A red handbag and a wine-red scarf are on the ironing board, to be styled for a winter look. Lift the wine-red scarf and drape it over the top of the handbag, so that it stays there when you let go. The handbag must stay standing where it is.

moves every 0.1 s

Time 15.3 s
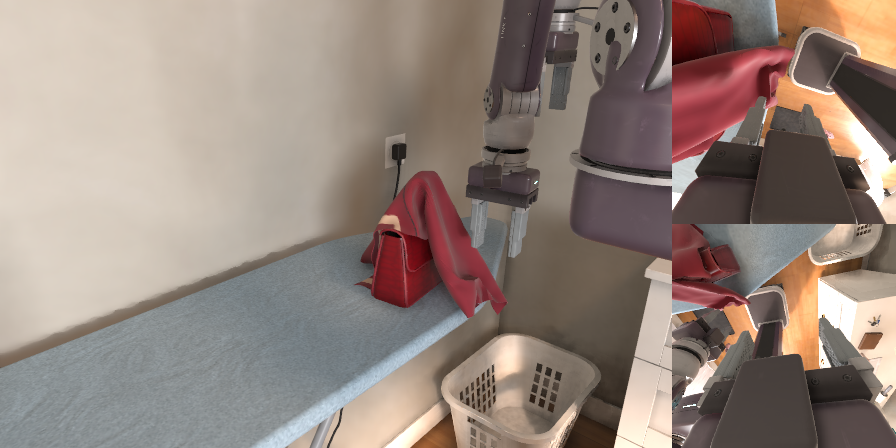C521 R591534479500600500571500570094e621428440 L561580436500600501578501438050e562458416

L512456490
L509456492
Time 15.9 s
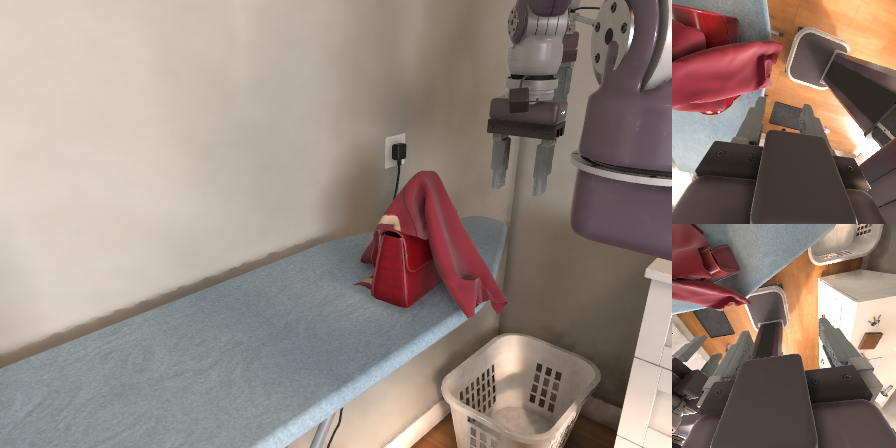C521 R591534479500600500571500570094e621428441 L566556433500600501578501438050e566438398

hold
hold
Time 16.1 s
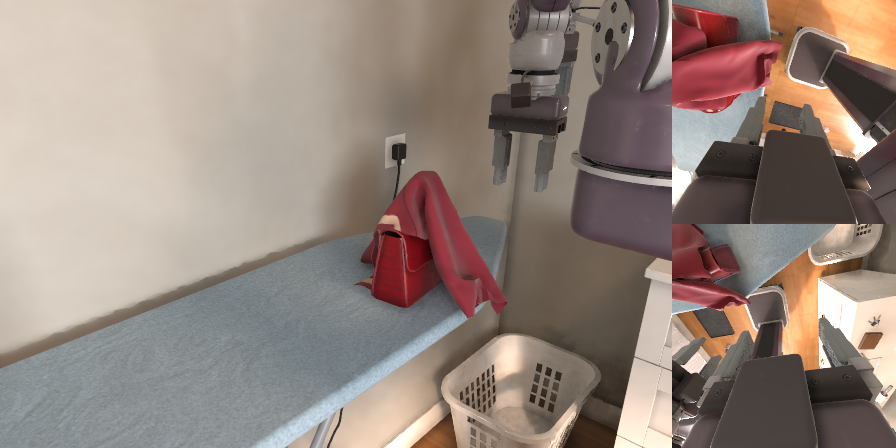C521 R591534479500600500571500570094e621428440 L566555433500600501578500438050e566437397

hold
hold
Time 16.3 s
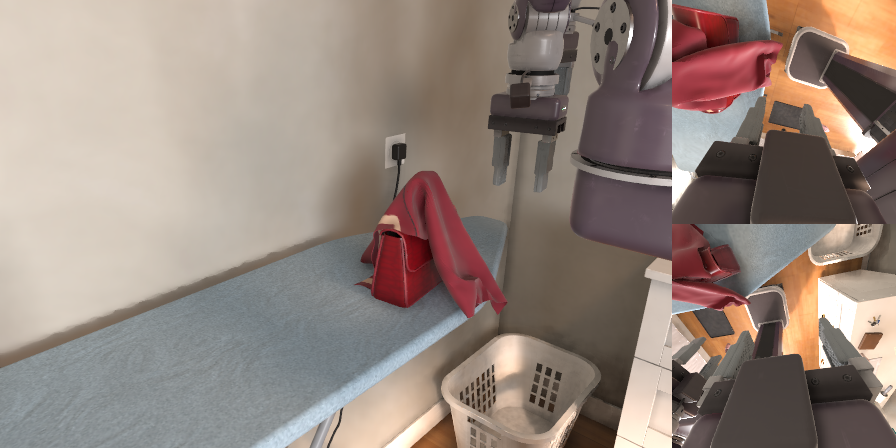C521 R591534480500600500571500570094e621428440 L566555433500600500578500438050e566438397

hold
hold
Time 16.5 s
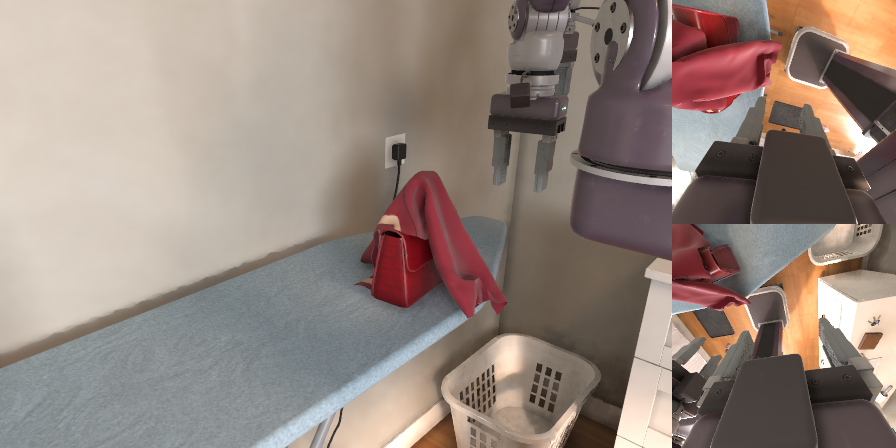C521 R591534479500600500571500570094e621428440 L566555433500600500578500438050e566438397

hold
hold
